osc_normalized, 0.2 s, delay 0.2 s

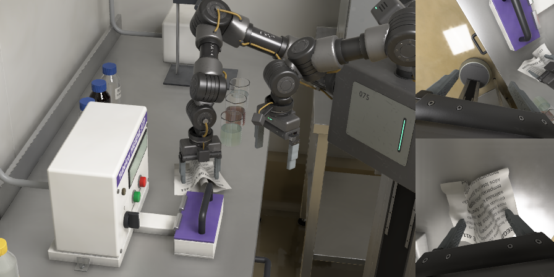R 489 -324 18, 0 0 -100, -92 39 0, 88. L 454 -62 218, 0 0 -100, 0 -100 0, 110. Camera 1494 998 1135, -53 -68 -51, -80 60 3

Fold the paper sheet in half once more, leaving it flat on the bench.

[0.005, -0.001, -0.034, 0.000, 0.000, 0.000, -0.59, 0.000, -0.001, 0.000, 0.000, 0.000, 0.000, -1.00]
